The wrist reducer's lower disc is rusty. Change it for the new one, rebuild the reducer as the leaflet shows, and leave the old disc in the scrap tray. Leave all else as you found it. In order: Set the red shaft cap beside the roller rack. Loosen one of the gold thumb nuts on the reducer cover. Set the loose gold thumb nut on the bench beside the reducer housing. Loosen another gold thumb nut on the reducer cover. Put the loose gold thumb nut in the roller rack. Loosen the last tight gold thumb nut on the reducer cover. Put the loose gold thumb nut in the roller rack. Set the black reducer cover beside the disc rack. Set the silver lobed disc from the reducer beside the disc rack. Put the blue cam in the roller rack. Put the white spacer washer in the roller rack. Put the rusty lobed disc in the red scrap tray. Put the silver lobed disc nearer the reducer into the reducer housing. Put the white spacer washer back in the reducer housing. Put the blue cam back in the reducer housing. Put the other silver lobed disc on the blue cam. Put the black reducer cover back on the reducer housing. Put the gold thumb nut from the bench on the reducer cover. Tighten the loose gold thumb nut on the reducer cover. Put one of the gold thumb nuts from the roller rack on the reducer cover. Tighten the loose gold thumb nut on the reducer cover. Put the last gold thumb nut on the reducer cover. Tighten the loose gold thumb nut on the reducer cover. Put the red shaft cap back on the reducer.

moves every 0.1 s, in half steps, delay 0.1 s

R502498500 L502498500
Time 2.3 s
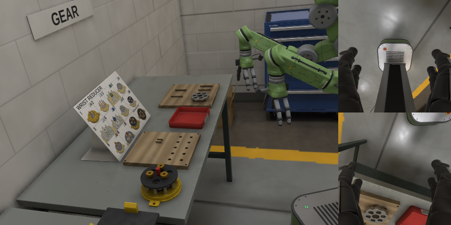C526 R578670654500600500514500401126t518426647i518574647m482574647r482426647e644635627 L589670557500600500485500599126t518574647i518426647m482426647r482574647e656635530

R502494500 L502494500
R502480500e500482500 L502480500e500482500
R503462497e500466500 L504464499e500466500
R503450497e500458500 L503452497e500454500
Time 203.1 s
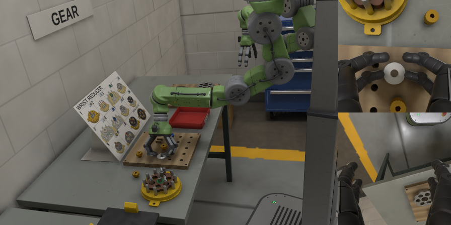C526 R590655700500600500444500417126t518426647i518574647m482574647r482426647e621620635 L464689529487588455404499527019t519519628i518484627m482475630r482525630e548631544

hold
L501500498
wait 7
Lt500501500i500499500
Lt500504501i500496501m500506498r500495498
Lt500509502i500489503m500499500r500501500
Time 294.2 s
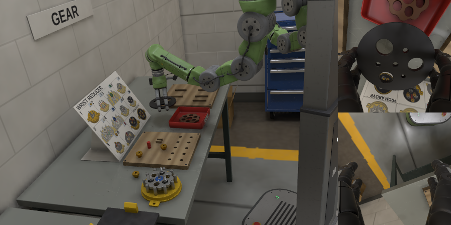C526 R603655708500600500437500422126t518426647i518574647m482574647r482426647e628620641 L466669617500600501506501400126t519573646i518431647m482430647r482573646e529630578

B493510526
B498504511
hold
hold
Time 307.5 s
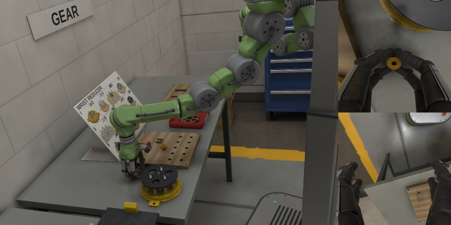C526 R591655701500600500444500417126t518426647i518574647m482574647r482426647e622621636 L439692511500600500461500408000t519506648i518492648m482487647r482508648e514626528

Lt500488494i500519491m500518493r500485492
Lt500487494i500520490m500518493r500484492
Lt500491496i500515494m500511496r500490496
hold
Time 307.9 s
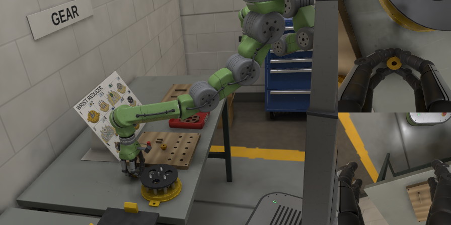C526 R591655701500600500444500417126t518426647i518574647m482574647r482426647e622621636 L439692512500600500461501408000t519505647i518493647m482493645r482506645e514626528

Lm500509496
Li500515493
L502486501
L502464501
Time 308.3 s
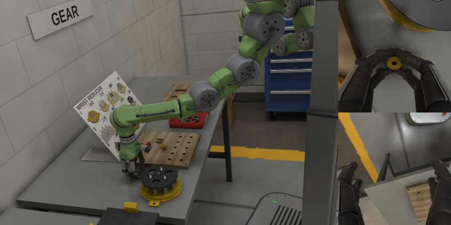C526 R591655701500600500444500417126t518426647i518574647m482574647r482426647e622621636 L439691512500600500461500408000t519505647i518493648m482493646r482506646e515626528

L504438501
L504412501m500510496r500489495
L509408498498480499500t499489495i500517492m500512495r500487494
L521428491498442499500t499488494i500519490m500513493r500486493
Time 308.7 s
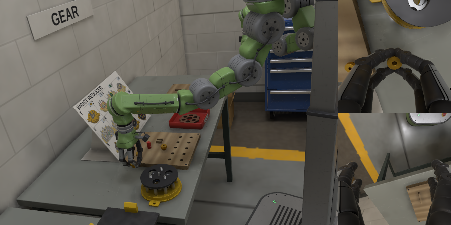C526 R591655701500600500444500417126t518426647i518574647m482574647r482426647e622621636 L440674511499600500466499406000t519505647i518493648m482493646r482506646e515622528

L531456485501412498500m500514493r500485493
L536476482502396499500
L536490481501392498500i500519490
L536496481501390498500
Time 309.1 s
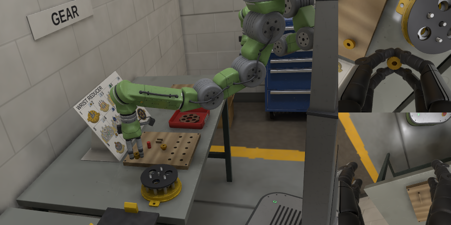C526 R591655701500600500444500417126t518426647i518574647m482574647r482426647e622621636 L447668508500600500538500408000t519505647i518494647m482493645r482506646e519625527

L538496483500390500500
L538496483500392500500
L538498483501392498500
L536500482501392498500
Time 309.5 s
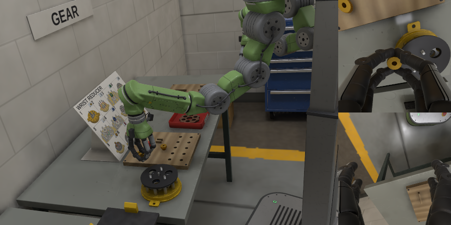C526 R591655701500600500444500417126t518426647i518574647m482574647r482426647e622621636 L454668504500600500594500467000t519505647i518494647m482493645r482506646e524630526

L536500481500392500500
L536500481500392500500
L536502482500392500500
L536504482500392500500
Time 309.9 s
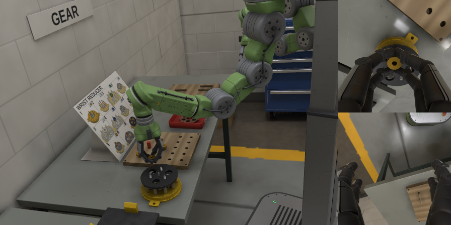C526 R591655701500600500444500417126t518426647i518574647m482574647r482426647e622621636 L462668499500600500588501547000t519505647i518494647m482493645r482506646e529634525

L533508484500404500500
L526514488500428500500
L516514494501456498500
L507506498501480498500
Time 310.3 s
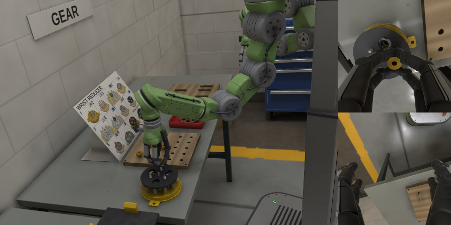C526 R591655701500600500444500417126t518426647i518574647m482574647r482426647e622621636 L467671497500600500549500587000t519505647i518494647m482493645r482506646e533637525

L504500499t499489495i500517492m500511495r500488494
Lt499491496i500514493m500509496r500490495
hold
L502500501
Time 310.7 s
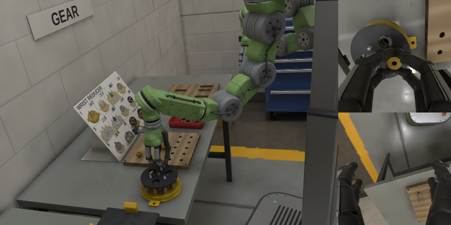C526 R591655701500600500444500417126t518426647i518574647m482574647r482426647e622621636 L467672497501600500547500588000t519505647i518494647m482493646r482506646e533637525

L502504501499502502500
L504508501
L504510501501500502500e506506502
L502510501e504502501
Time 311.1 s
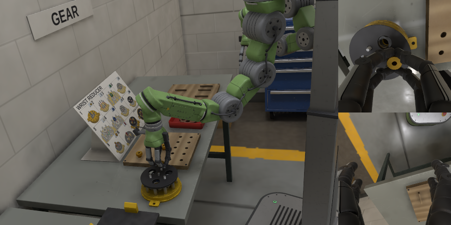C526 R591655701500600500444500417126t518426647i518574647m482574647r482426647e622621636 L467673497500600500548500588000t519505647i518493647m482493646r482506646e534638525

L502510501e504504501
L502506501e501502502
L504502501t500490495i500515493m500510495r500489495
Lt500489495i500517492m500512495r500488495
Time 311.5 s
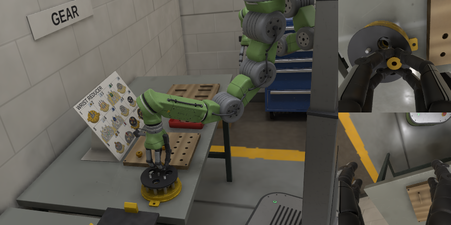C526 R591655701500600500444500417126t518426647i518574647m482574647r482426647e622621636 L467675497499600500547500588000t519505647i518493647m482493646r482506646e534638525

Lt500488494i500519491m500514493r500486493
Li500520490r500485493
Lt499488494
L504500501498522499500
L504496501499566498500
L504494501499600498500
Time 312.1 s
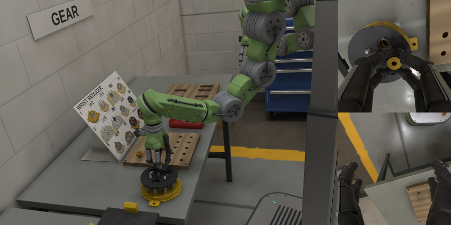C526 R591655701500600500444500417126t518426647i518574647m482574647r482426647e622621636 L467675497499600500559501581000t519504647i518493647m482493645r482505646e534637525

L504496501500610500500
L504496501500610500500
L504496501500610500500
L504496501500612500500
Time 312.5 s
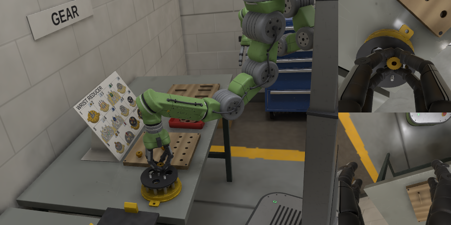C526 R591655701500600500444500417126t518426647i518574647m482574647r482426647e622621636 L467675497500600500599500511000t519504647i518493647m482493645r482506646e535634525

L504496501500612500500
L503496503498610499500
L503496503498610499500
L503496503500612500500
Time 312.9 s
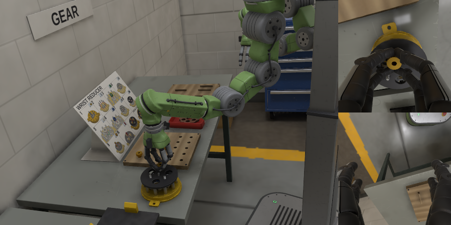C526 R591655701500600500444500417126t518426647i518574647m482574647r482426647e622621636 L467675496500600500574500432000t519504647i518493647m482493645r482506646e536631526

L504496501500612500500
L504496501500610500500
L503496503500610500500
L503496503500612500500
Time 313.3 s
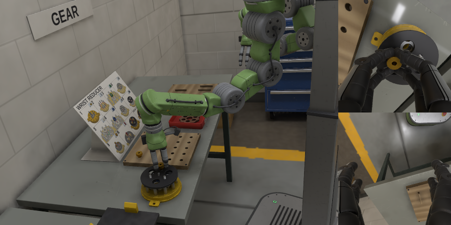C526 R591655701500600500444500417126t518426647i518574647m482574647r482426647e622621636 L467675496500600500508500400000t519504647i518493647m482493645r482506646e536629526

L504496501499612502500
L506496502499610502500
L506496502500610500500
L504496501500610500500
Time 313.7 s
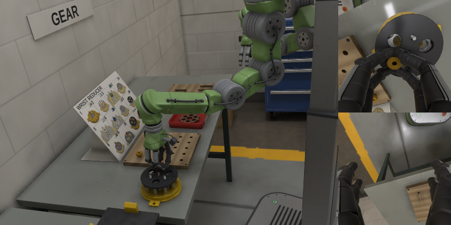C526 R591655701500600500444500417126t518426647i518574647m482574647r482426647e622621636 L467675497500600500423500436000t519505647i518494647m482494645r482506646e537625526

L504496501500612500500
L506496502500612500500
L504496501500610500500
L504496501500610500500
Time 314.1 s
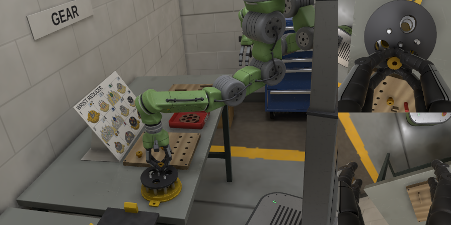C526 R591655701500600500444500417126t518426647i518574647m482574647r482426647e622621636 L467675497500600500401500516000t519505647i518494647m482494645r482506646e538621526

L506496502500610500500
L504496501500612500500
L504496501500612500500
L504496501500590500500
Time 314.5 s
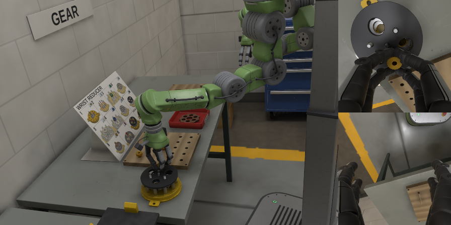C526 R591655701500600500444500417126t518426647i518574647m482574647r482426647e622621636 L467675497500600500447500585000t519505647i518494647m482494645r482506646e538617527

L504496501500544500500
L504496501500512500500
Le504478499
Le502480501
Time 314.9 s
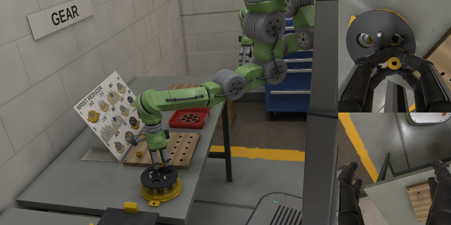C526 R591655701500600500444500417126t518426647i518574647m482574647r482426647e622621636 L467675497500600500475500597000t519505647i518493647m482494645r482506646e538616527

hold
hold
hold
L504494501t499489494i500518491m500512494r500487493
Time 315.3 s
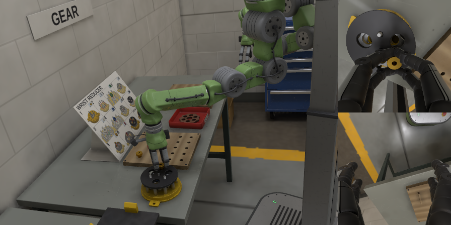C526 R591655701500600500444500417126t518426647i518574647m482574647r482426647e622620636 L467675497500600500475500597000t519505647i518493647m482494645r482506646e538614527

L506492502502490501500t499497497i500508495m500505497r500495496
L506484502502450501500t499506499i500497498m500495500r500505499
L504478501500406500500t499510500i500492499m500492501r500509501
L504478501499386502500t499510501i500491500m500491502r500510502
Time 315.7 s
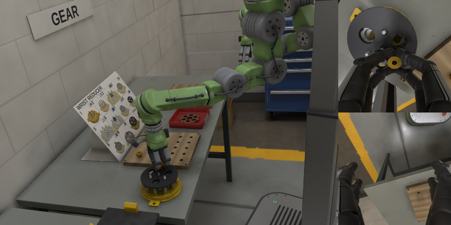C526 R591655701500600500444500417126t518426647i518574647m482574647r482426647e622620636 L467673497500600500442500581004t519510646i518491646m482490645r482510645e538615527

L506488502500382500500i500492501m500493502r500508502
L504498501501382498500t500502500i500496500m500497500r500503500
L501500498500384500500t500499500i500499500m500500499
L500500500500384500500i500501500m500501500r500499500
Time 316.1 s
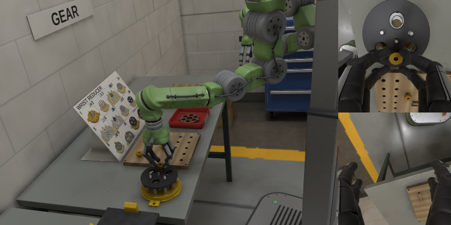C526 R591655701500600500444500417126t518426647i518574647m482574647r482426647e622620636 L467672497499600500400499505016t518516647i518484646m482484646r482516646e538619526

L502500499500384500500m500501500r500499500
L502498499500384500500
L502498501500384500500
L502498501500382500500
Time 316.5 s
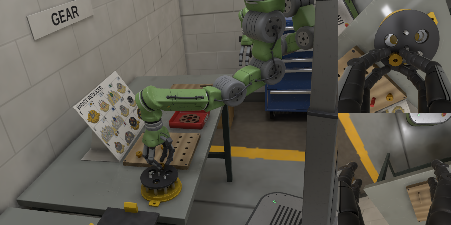C526 R591655701500600500444500417126t518426647i518574647m482574647r482426647e622620636 L467672497500600500433500425014t518515647i518485647m482485647r482515647e537624526

L502500501500382500500
L502498501500384500500
L502498501502384501500
L502498501502384501500e495512497
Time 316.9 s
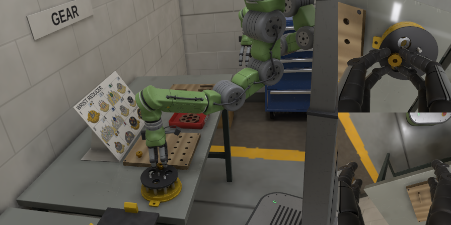C526 R591655701500600500444500417126t518426647i518574647m482574647r482426647e622620636 L467672497500600500506500400014t518515647i518485647m482485647r482515647e537627526

L502498499500384500500
L504498501500384500500
L502498501500384500500
L502500501500384500500
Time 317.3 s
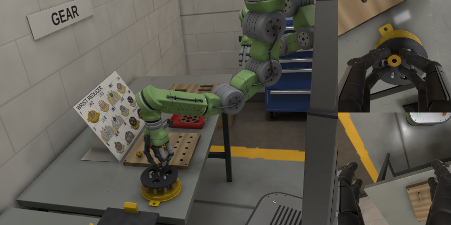C526 R591655701500600500444500417126t518426647i518574647m482574647r482426647e622620636 L467672497500600500587500451014t518515647i518485647m482485647r482515647e535631525

L502498499500384500500
L502498499502384501500
L502498499499384502500
L502498501500384500500
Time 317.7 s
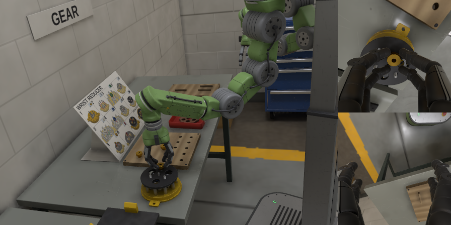C526 R591655701500600500444500417126t518426647i518574647m482574647r482426647e622620636 L467672496500600500593500537014t518515647i518485647m482485647r482515647e534635525

L504500501500384500500
L502508501500384500500
L502514501500392500500
L502510501500432500500
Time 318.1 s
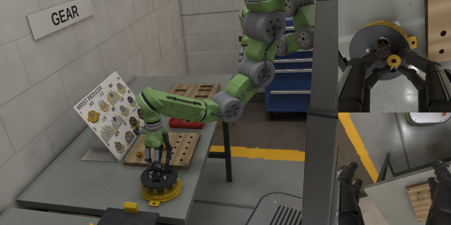C526 R591655701500600500444500417126t518426647i518574647m482574647r482426647e622620636 L467674497500600500532500595014t518515647i518485647m482485647r482515647e533639525

Le512482503
L504498501499498502500
hold
hold
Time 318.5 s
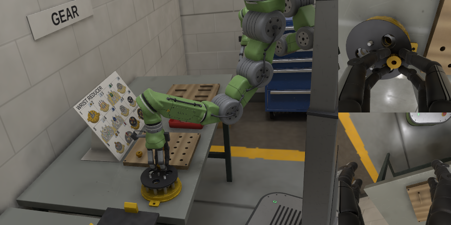C526 R591655701500600500444500417126t518426647i518574647m482574647r482426647e622620636 L467674497500600500522500598014t518515647i518485647m482485647r482515647e534640525

Lt500497500i500503500m500503500r500497500
L501500498t500494500i500505500m500505500r500495500
Li500505500r500495500
Lt500494500i500505500m500505500r500495500
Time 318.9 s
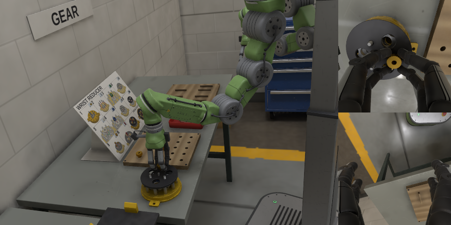C526 R591655701500600500444500417126t518426647i518574647m482574647r482426647e622620636 L467675497500600500522500597007t518511647i518488647m482489647r482512647e533640525

Lt500494500i500501500m500505500r500495500
L504496501500508500500m500505500r500495500
L504498501500548500500m500506500r500494500
L504498499500592500500t500494497i500509497m500507497r500494497
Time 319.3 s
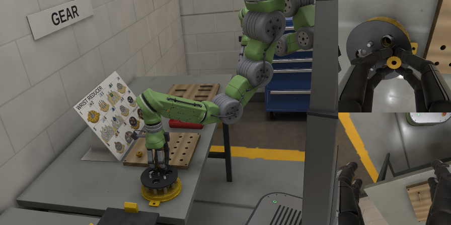C526 R591655701500600500444500417126t518426647i518574647m482574647r482426647e622620636 L467674497500600500537500593003t519507648i518488647m482492647r482508647e534640525

L502498499500614500500t500489495i500517494m500513494r500487494
L502498499500616500500t499486493i500521491m500518490r500482490
L502496501500616500500
L504498501500616500500t499488494m500516492
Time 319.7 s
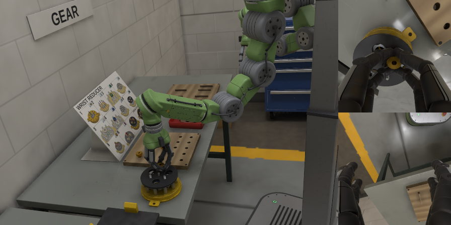C526 R591655701500600500444500417126t518426647i518574647m482574647r482426647e622620636 L467675496500600500595500531000t519504646i518492647m482494646r482506646e534637525

L504496501500616500500r500484492
L504496501500616500500
L504496501500618500500
L504496501500618500500
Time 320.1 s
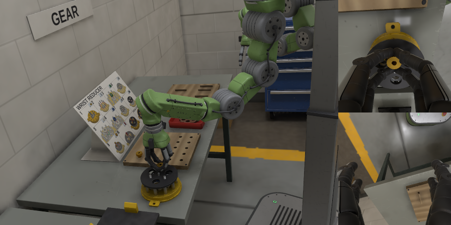C526 R591655701500600500444500417126t518426647i518574647m482574647r482426647e622620636 L467675496500600500583500445000t519503646i518492647m482494646r482506646e535634525

L503498503500616500500
L503496503500616500500
L504496501500616500500
L504498501500616500500
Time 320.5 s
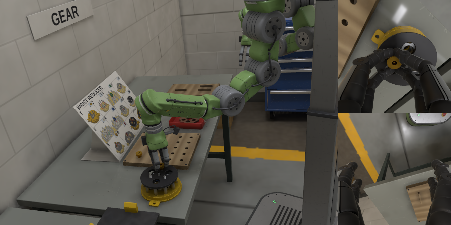C526 R591655701500600500444500417126t518426647i518574647m482574647r482426647e622620636 L467675496500600500510500400000t519503646i518492647m482495646r482506646e536631526

L506496502500616500500
L506496502500616500500
L506498502500616500500
L504496499499616502500
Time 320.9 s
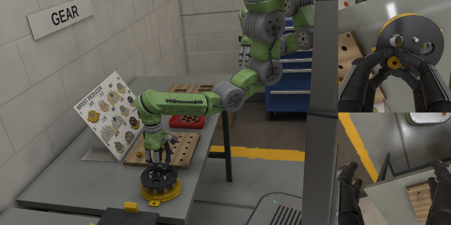C526 R591655701500600500444500417126t518426647i518574647m482574647r482426647e622620636 L467675497501600500429500430000t520503646i518492647m482497645r482504645e537627526

L504496499499616502500
L504496499500616500500
L504496499500616500500
L504496499500618500500
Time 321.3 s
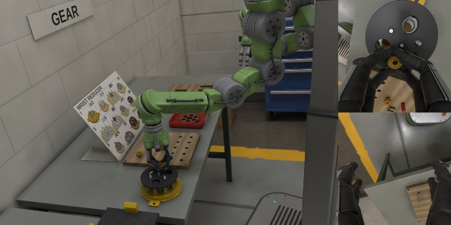C526 R591655701500600500444500417126t518426647i518574647m482574647r482426647e622620636 L467675497500600500401500511000t520503646i518492647m482497645r482504646e537624526

L504496501500618500500
L502496501499616502500
L502496501501616502500
L504496501500608500500
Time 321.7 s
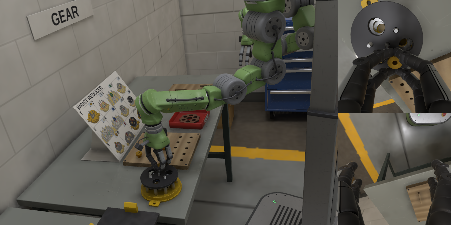C526 R591655701500600500444500417126t518426647i518574647m482574647r482426647e622620636 L467675496500600500447500585000t520503646i518492647m482497645r482504646e538620526

L504498501500566500500
L504496501500522500500
L504496501500504500500t499491495i500516493m500511494r500488494
Lt499492496i500514494m500509495r500490495
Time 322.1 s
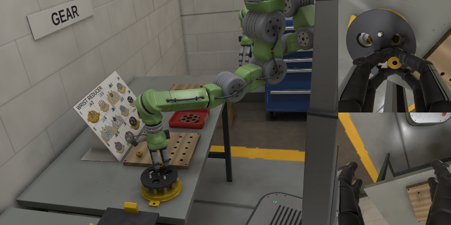C526 R591655701500600500444500417126t518426647i518574647m482574647r482426647e622620636 L467675496500600500474500597000t520503646i518492647m482497645r482504645e538619527

Li500515494m500510495r500489495
Lt499496497i500510495m500505497r500494497
L504492501500492500500t499505499i500501498m500496500r500504500
L504486501500450500500t499510500i500494500m500489501r500510501
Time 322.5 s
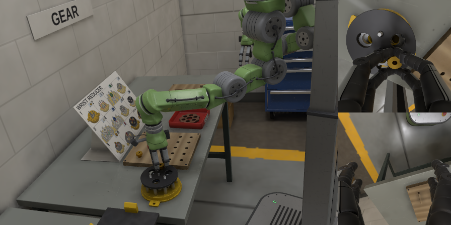C526 R591655701500600500444500417126t518426647i518574647m482574647r482426647e622620636 L467675496500600500474500596000t520504646i518492647m482497645r482504646e538619527

L502478501500406500500t499511500i500493500m500488501r500512501
L501480502500386500500t498509501i500492501m500489502r500512502
L504492501500384500500t499504501i500496501m500495501r500508501
L504500501500384500500t500500501i500499500m500499500r500502500
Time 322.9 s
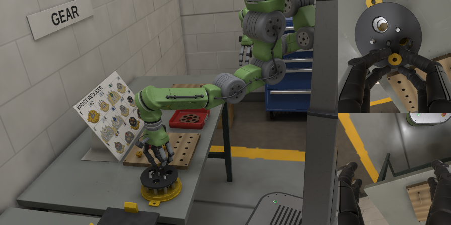C526 R591655701500600500444500417126t518426647i518574647m482574647r482426647e622620636 L467672497500600500412500547016t518517647i518484647m482484647r482517647e537621526

L501500498500384500500t500499500r500499500
L501500498500384500500
L502500501500382500500r500498500
L504498501500382500500
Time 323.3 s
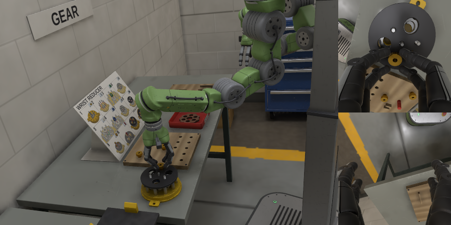C526 R591655701500600500444500417126t518426647i518574647m482574647r482426647e622620636 L467672497500600500404500472015t518515647i518485647m482485646r482516647e537625526

L504498501500384500500
L502498501500384500500
L500498500500384500500
L502498501500384500500
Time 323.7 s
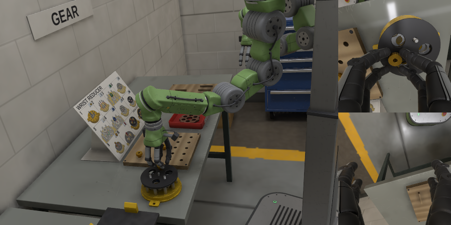C526 R591655701500600500444500417126t518426647i518574647m482574647r482426647e622620636 L467672497500600500473500404015t518516647i518485647m482485646r482515647e536630526

L502498499500384500500
L502500499502384501500
L502498501500384500500e495508497
L504498501500384500500
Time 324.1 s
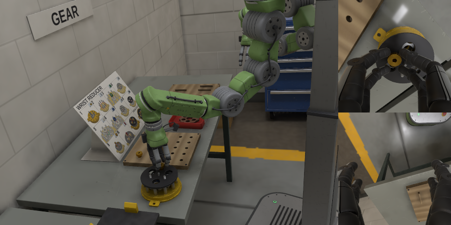C526 R591655701500600500444500417126t518426647i518574647m482574647r482426647e622620636 L467672497500600500558500418015t518516647i518485647m482485646r482515647e535633525

L504498501500384500500e498502499
L502498499500384500500e498496499
L502498501500384500500e501496498
L502498501500384500500e500500500
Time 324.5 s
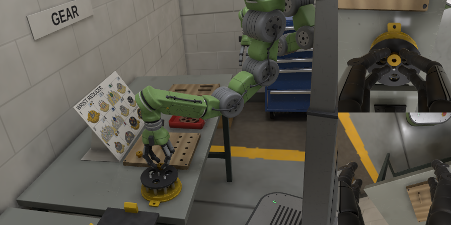C526 R591655701500600500444500417126t518426647i518574647m482574647r482426647e622620636 L467672497500600500600500494015t518516647i518485647m482485646r482515647e535633525

L502498501499384502500e500500500
L502498499499384502500e500500500
L502500499500384500500
L504508501500384500500
